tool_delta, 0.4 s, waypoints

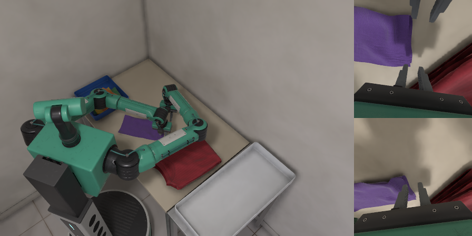R -58 1478 1145, -7 96 -29, 97 0 -25, 24. L -87 1480 1029, 3 99 10, 97 0 -24, 24. Base. Camera 1543, 0 79 61, 100 0 0

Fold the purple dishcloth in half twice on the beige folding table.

R496435494500502497508 L501439494501500497506 B500500500
